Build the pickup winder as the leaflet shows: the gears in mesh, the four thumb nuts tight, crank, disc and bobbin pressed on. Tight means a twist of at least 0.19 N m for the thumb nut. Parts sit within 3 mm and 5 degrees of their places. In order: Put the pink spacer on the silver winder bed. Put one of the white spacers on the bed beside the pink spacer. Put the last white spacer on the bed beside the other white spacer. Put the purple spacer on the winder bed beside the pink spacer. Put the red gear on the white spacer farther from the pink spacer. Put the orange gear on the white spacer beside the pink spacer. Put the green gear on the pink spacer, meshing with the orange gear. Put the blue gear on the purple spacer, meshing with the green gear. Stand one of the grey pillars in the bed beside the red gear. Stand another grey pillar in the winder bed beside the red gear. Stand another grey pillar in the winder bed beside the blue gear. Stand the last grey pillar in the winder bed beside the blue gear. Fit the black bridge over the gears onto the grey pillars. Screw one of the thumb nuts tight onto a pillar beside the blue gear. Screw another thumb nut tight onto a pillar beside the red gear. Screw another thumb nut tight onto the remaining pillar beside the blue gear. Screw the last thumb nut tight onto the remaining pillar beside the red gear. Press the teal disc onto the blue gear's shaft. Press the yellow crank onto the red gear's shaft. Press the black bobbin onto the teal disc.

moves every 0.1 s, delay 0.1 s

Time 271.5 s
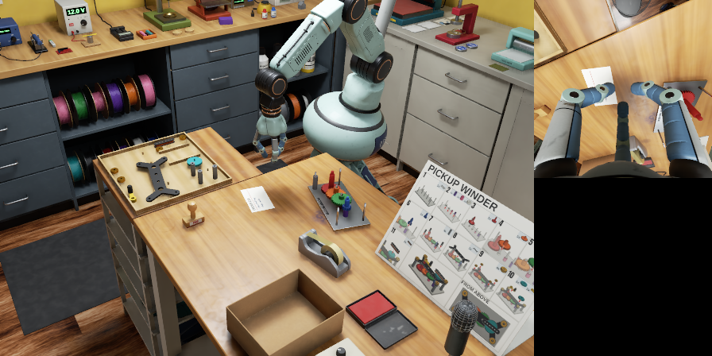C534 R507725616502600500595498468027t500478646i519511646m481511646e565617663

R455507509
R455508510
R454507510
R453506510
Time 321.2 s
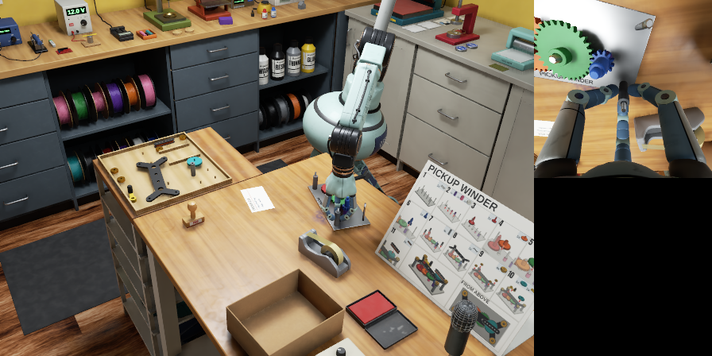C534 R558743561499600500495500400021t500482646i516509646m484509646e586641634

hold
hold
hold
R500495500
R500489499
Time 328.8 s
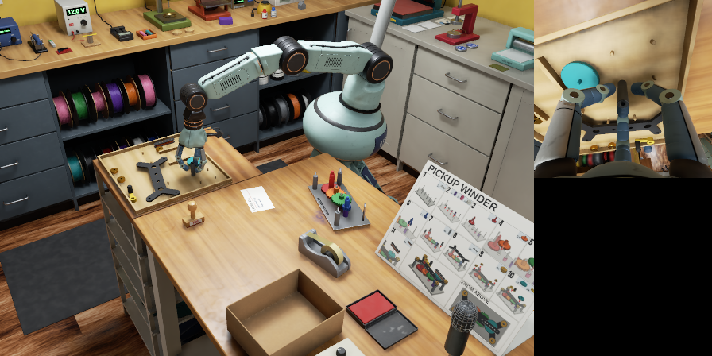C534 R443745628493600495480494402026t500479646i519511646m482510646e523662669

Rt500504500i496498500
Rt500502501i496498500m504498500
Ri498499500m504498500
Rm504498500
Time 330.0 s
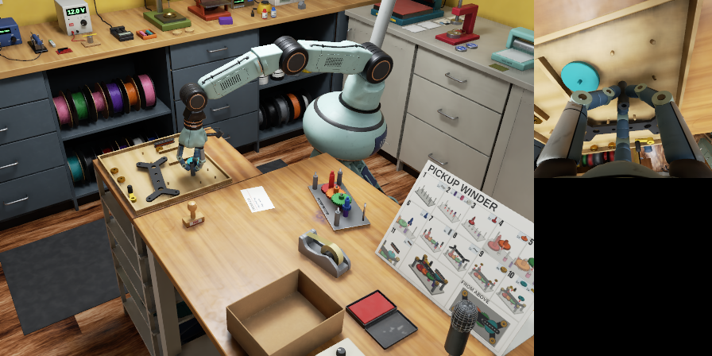C534 R443744628493600495480494402010t500488646i511506646m487507646e523662669

R500493500
R500493500
R500493500
R500494501
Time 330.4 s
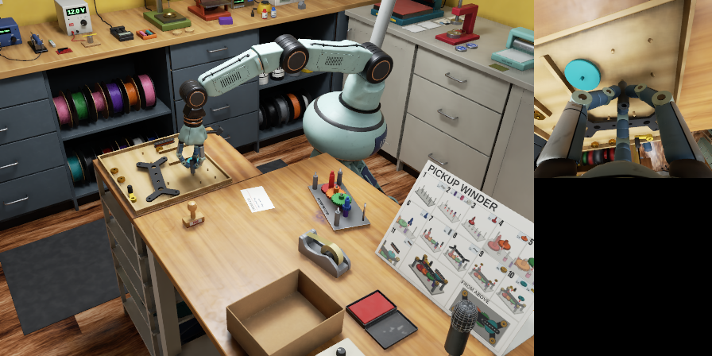C534 R443742628493600495480494402010t500488646i511506646m487507646e524661669

hold
R500500500
hold
hold
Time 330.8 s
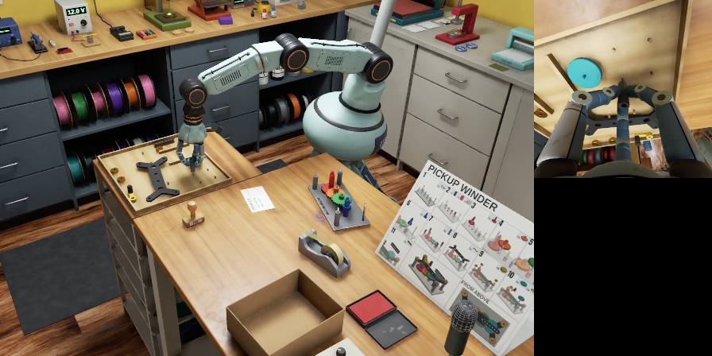C534 R443741628493600495480494402010t500488646i511506646m487507646e524660669

R502494499
R504487498
R506484498
R508484497
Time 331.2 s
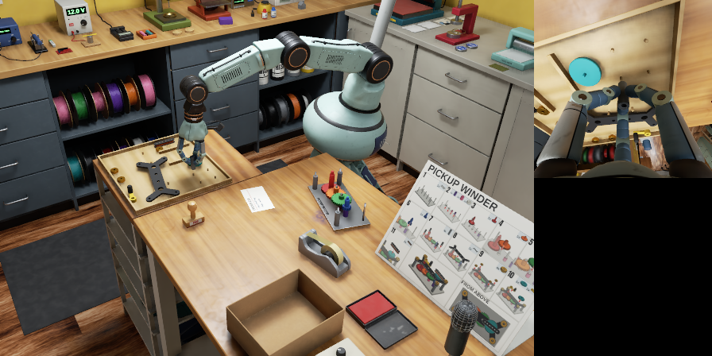C534 R444737628493600495480494402010t500488646i511506646m487507646e525658669

R517482492
R527480488
R532479486
R532480485
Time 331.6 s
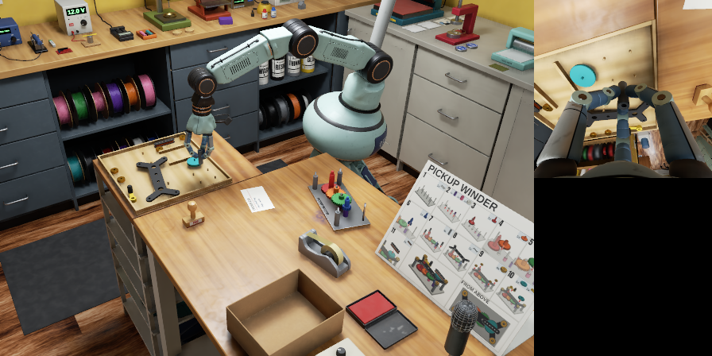C534 R455728623492600495480493402010t500488646i511505646m487507646e533643667

R535486483
R541492480i491497496
R545494480
R546495480
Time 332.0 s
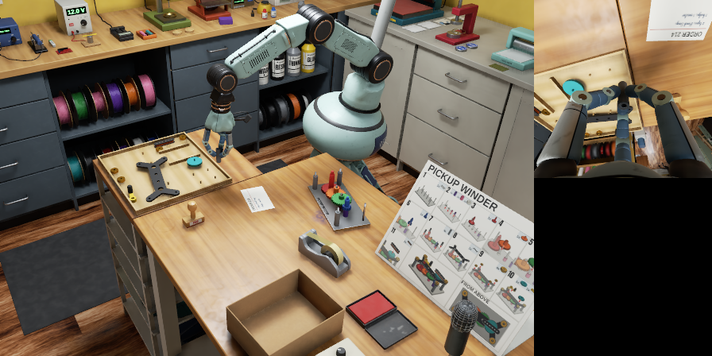C534 R472723615492600495480493402010t500488646i511506646m487507646e545632663

R546496480
R545496478
R544497478
R544498479
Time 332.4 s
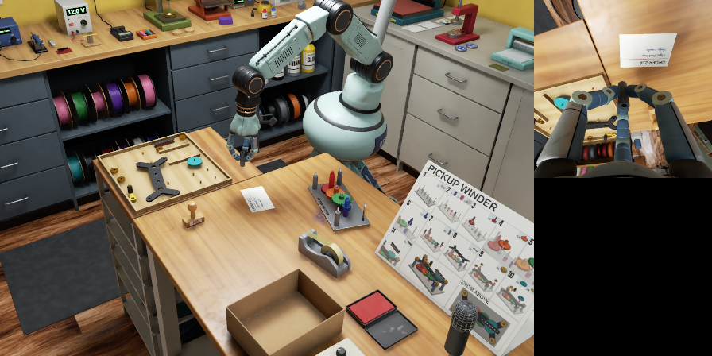C534 R492722606492600495480494402010t500488646i511506646m487507646e558624660

R544497481
R545495481
R544495480
R544495480
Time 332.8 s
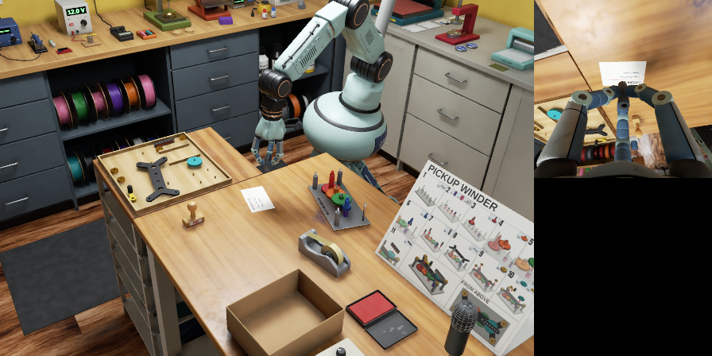C534 R509720599492600495480494402010t500488646i511506646m487507646e567620658

R544496479
R545496478
R545496479
R544495480
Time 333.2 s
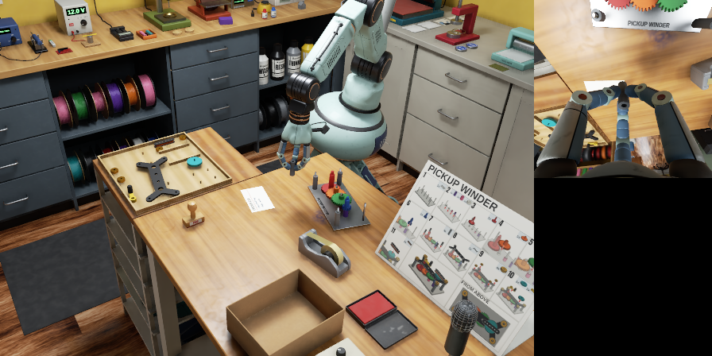C534 R528719590492600495480494402010t500488646i511506646m487507646e578617656

R543498480501498498500
R541502480501496497500
R540504480501495497500
R541504480501494497500
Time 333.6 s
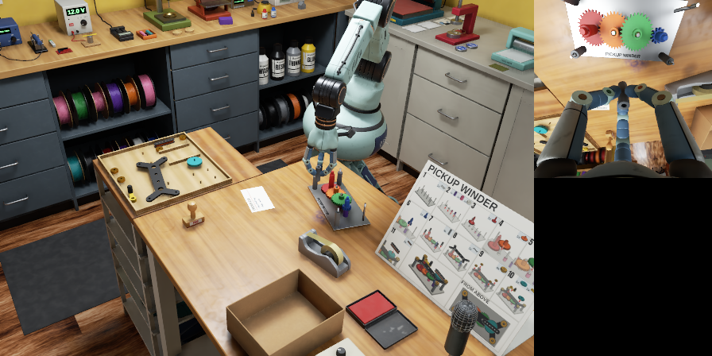C534 R547718582495600496483495402010t500488646i511506646m487507646e586617653

R540503480501495497500
R540502479501495497500
R540503479501494497500
R538505480501495497500
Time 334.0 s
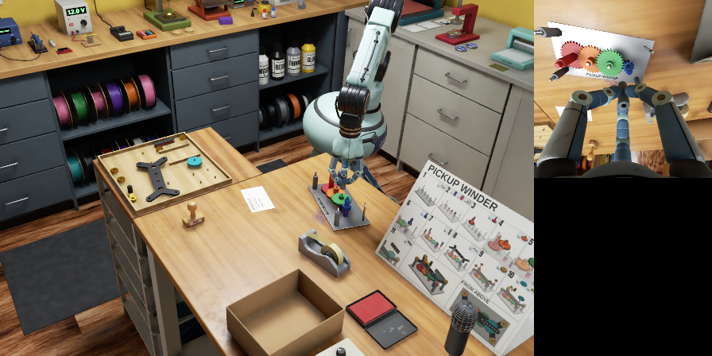C534 R565720573499600498491498400010t500488646i511506646m487507646e593620649

R529506485501497498500
R519507492
R513507495
R511506496
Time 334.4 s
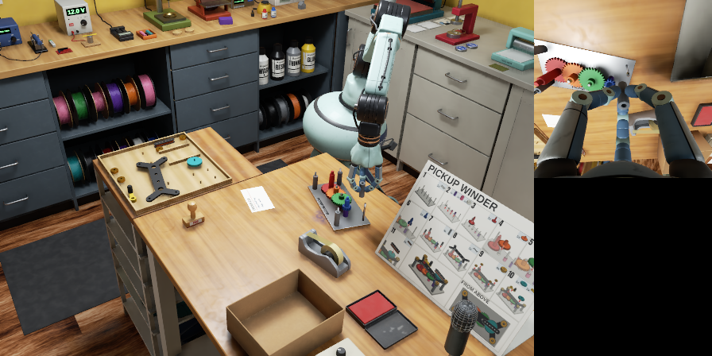C534 R576722568501600500495500400010t500488646i511506646m487507646e597624645

R507504497i491498496
R503502499
R500501500
R500501501
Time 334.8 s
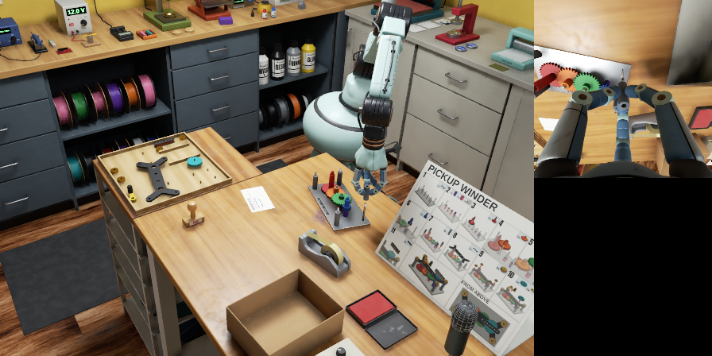C534 R579724567501600499495499400010t500488646i511506646m487507646e598625644

hold
hold
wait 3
R500501500499500501500
R500502500498500502500
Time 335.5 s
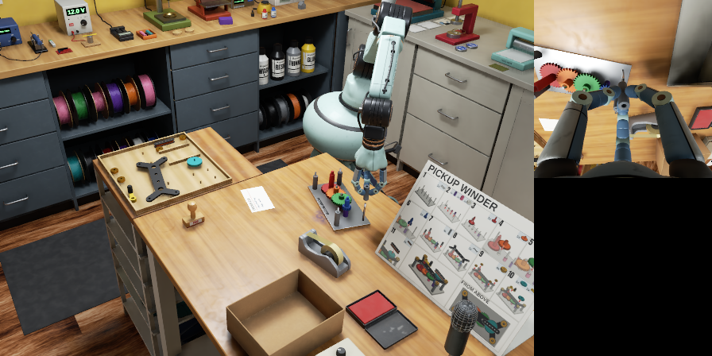C534 R579724567500600499495499400010t500488646i511506646m487507646e599625644

R501503500497500503500
R502504500496500503500
R502504500496500504500
R501504501496500504500
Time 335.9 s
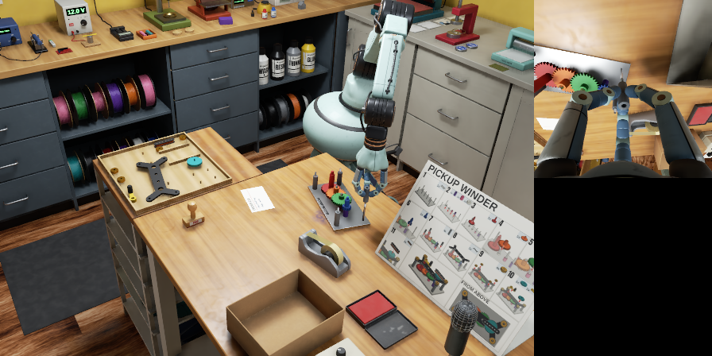C534 R579726567497600494495494400010t500488646i511506646m487507646e600624645

R501502501
hold
hold
hold
R499502501
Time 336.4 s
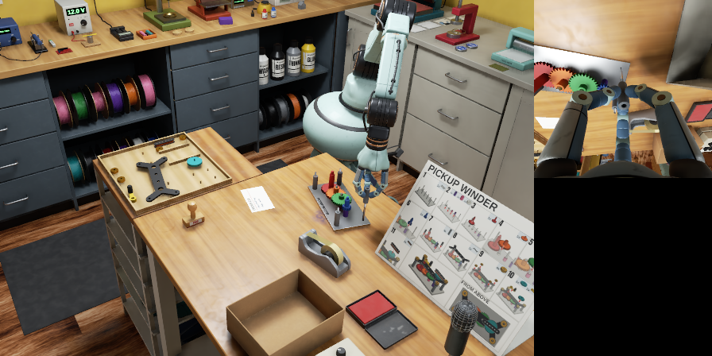C534 R579726567494599491495491401010t500488646i511506646m487507646e601622646

R499503501
R499503501
R500503500
R500503500
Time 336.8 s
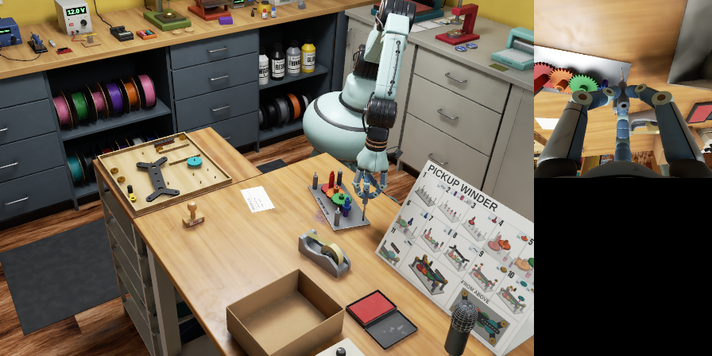C534 R579728567494599491495491401010t500488646i511506646m487507646e601622646

R501503500
R500503501
R500503501m510495494
R500503500
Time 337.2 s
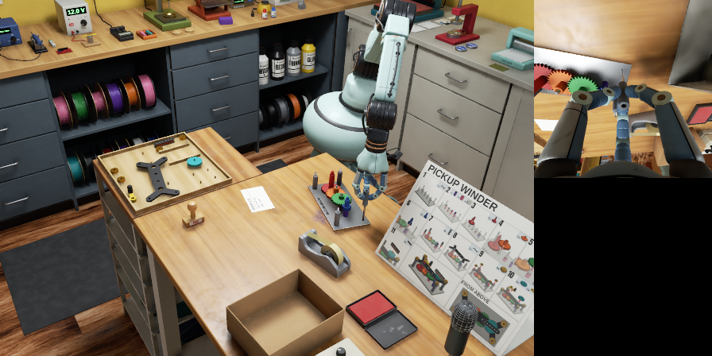C534 R579729568494599491495491401010t500488646i511506646m487507646e601623646

R500503499
R500503500
R500503500
R500502500
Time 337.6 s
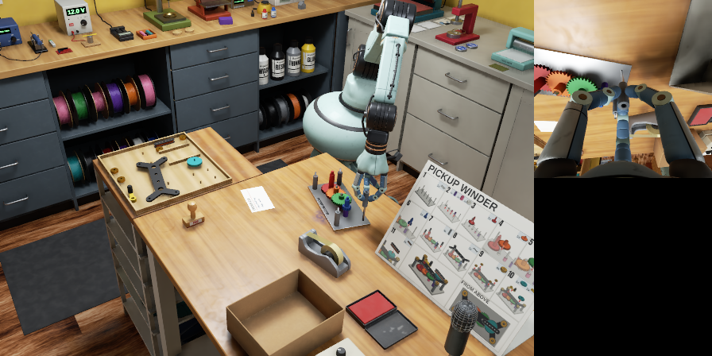C534 R579730568494599491495491401010t500488646i511506646m487507646e601623645

hold
hold
R500502500
R500504500
R499505500
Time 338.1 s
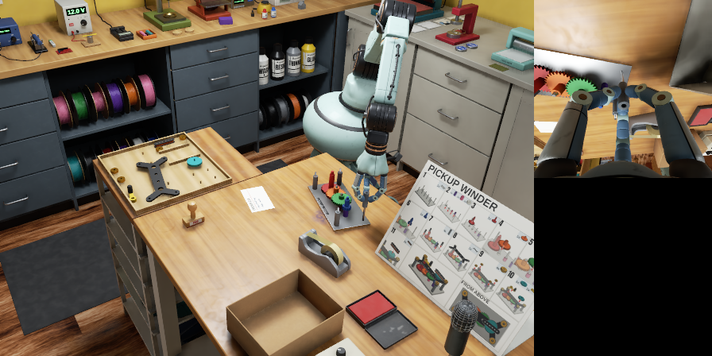C534 R579731567494599491495491401010t500488646i511506646m487507646e601624645

R499505500
R500507500
R500509500
R499510501
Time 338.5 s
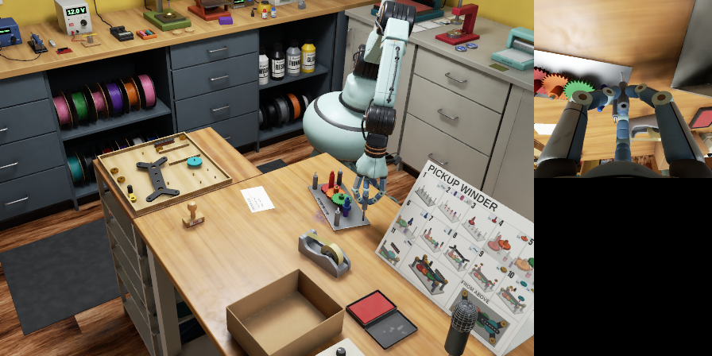C534 R579734567494599491495491400010t500488646i511506646m487507646e601625644

R499509501
R499510501
R500511500
R500510500
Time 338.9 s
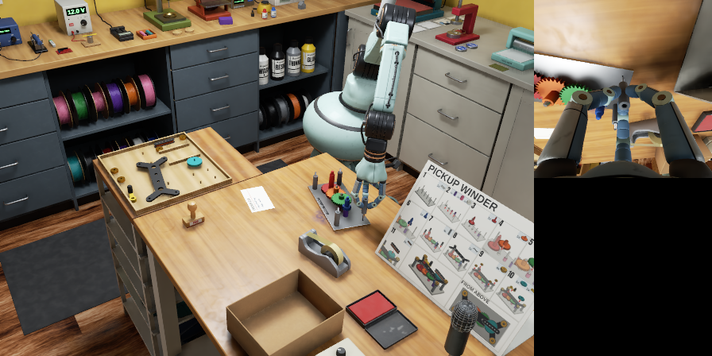C534 R579737567494599491495491401010t500488646i511506646m487508645e601626643

R500509500
R500509500
R500509500
R500507500
